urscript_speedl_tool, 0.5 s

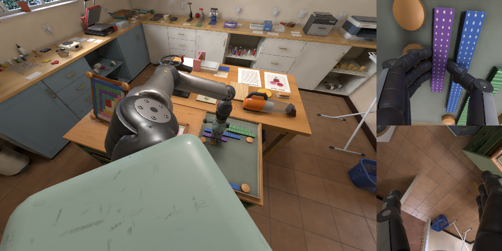R 462 285 -247, 0 100 0, -44 0 90, 126, tips 0 -75 145, 23 74 147, 0 74 147, -23 74 147. L 177 696 465, -1 100 -3, 31 3 95, 24, tips 0 21 145, 23 -21 147, 0 -20 147, -23 -21 147. Base. Head 64 52. Camera 727, 0 79 62, 100 0 0

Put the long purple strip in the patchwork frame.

speedl(in_tool([0.000, 0.000, 0.000, 0.00, 0.00, 0.00]), a=5) # right
rq_move(0) # right
set_thumb([0.000, 0.000, 0.000]) # right
set_index([0.000, 0.000, 0.000]) # right
set_middle([0.000, 0.000, 0.000]) # right
set_ring([0.000, 0.000, 0.000]) # right
speedl(in_tool([0.000, 0.000, 0.019, 0.00, 0.00, 0.00]), a=5) # left
rq_move(216) # left
set_thumb([0.000, -0.011, 0.000]) # left
set_index([0.000, 0.013, 0.000]) # left
set_middle([0.000, 0.012, -0.001]) # left
set_ring([0.000, 0.012, 0.000]) # left
set_base([0.000, 0.000, 0.000])
set_head([0.00, 0.00])
